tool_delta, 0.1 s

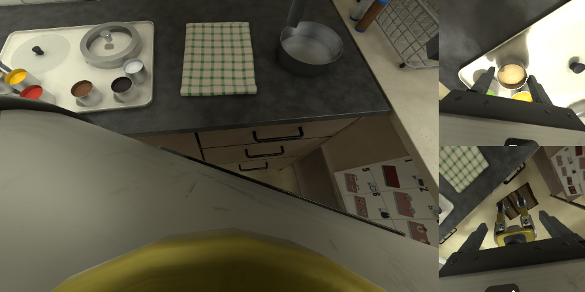R 127 92 148, 0 100 0, 94 0 -34, 110. L -647 366 354, 0 100 0, 58 0 82, 70. Base. Head 20 69. Camera 1273, 0 93 36, 100 0 0

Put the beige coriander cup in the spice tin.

R500500500 L497500498500500500500 B500500500
